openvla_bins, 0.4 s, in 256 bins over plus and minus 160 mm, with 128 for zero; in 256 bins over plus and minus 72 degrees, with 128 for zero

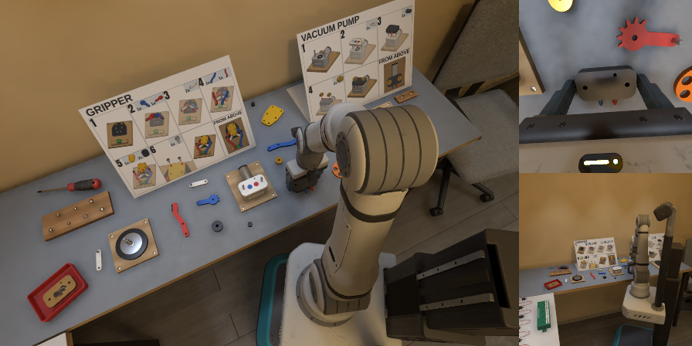R 136 24 928, 3 47 88, 91 -39 18, 88. Base. Camera 1651, -3 -47 -88

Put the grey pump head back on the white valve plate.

128 126 125 128 128 128 168 128 128 128
